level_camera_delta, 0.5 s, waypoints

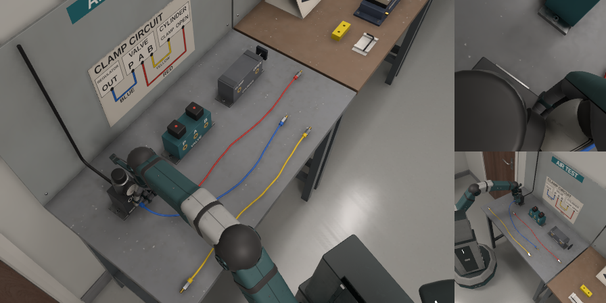R -271 1182 570, -45 80 -39, 51 59 63, 11, tips 14 35 124, 20 61 126, 4 61 125. Base. Camera 1238, -1 85 53, 100 1 0

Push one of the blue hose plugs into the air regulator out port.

R500500500500500500507t500495500i500505500m500505500 B500500500
